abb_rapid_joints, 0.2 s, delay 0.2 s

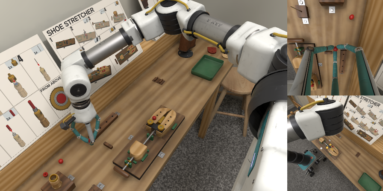R joints 89 31 -112 82 -89 66 -94, 552 -105 72, 1 0 -100, 83 -56 1, 11, tips 0 -10 199, 11 6 199, -11 7 199. Torso joints 421. Base. Camera 105 273 835, 36 -63 -69, -87 -50 0
MoveAbsJ [88.6,31.3,-112.3,82.3,-89.4,66.4,-94.4], vmax, fine, tool0;
g_MoveTo 11.4;
Set_thumb [0.0,-10.4,198.6];
Set_index [11.0,6.2,199.3];
Set_middle [-11.5,6.6,199.1];
Set_torso [420.9];
Set_base [0.0,0.0,0.0];

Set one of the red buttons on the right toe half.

MoveAbsJ [93.5,50.7,-116.0,102.4,-94.0,66.7,-93.5], vmax, fine, tool0;
g_MoveTo 0.0;
Set_thumb [0.0,1.7,194.5];
Set_index [-6.5,-3.3,192.2];
Set_middle [5.6,-3.3,191.4];
Set_torso [422.0];
